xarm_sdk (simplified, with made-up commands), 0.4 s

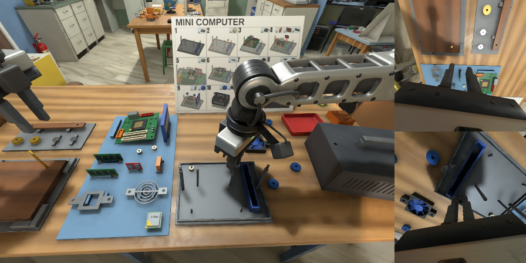R 349 -120 30, 0 0 -100, -66 75 0, 12. L 411 298 146, 0 -1 -100, 97 -26 0, 28. Base. Head -6 45. Camera 121 -8 370, 71 -7 -70, -10 -100 0
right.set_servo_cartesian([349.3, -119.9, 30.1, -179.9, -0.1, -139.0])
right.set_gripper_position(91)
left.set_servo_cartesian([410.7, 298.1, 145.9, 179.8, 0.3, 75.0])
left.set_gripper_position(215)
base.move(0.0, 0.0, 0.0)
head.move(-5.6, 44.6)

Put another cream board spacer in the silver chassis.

right.set_servo_cartesian([349.1, -120.6, 19.6, -180.0, -0.1, -139.0])
right.set_gripper_position(199)
left.set_servo_cartesian([415.6, 252.1, 126.0, 179.9, 0.2, 58.7])
left.set_gripper_position(184)
